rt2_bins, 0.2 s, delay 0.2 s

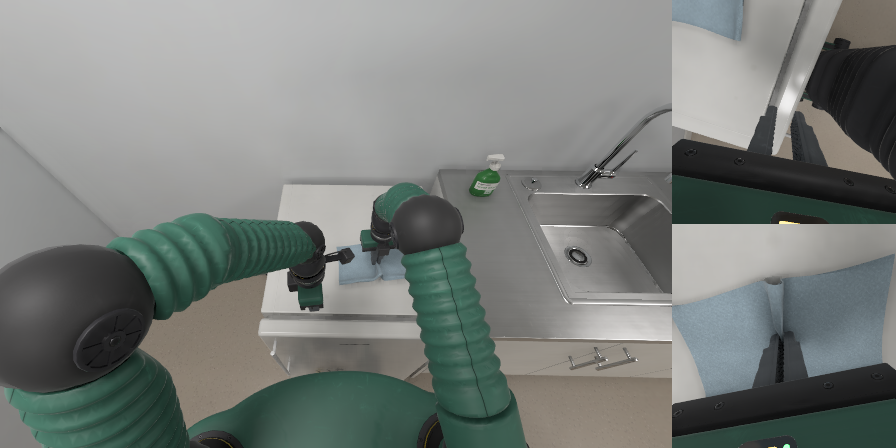R 547 -165 14, 0 0 -100, 5 -100 0, 4. L 370 29 153, 0 0 -100, -100 -4 0, 20. Camera 106 -5 818, 59 -4 -80, -7 -100 0

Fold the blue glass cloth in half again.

0 128 128 137 128 128 128 241 128 128 128 128 128 128 208
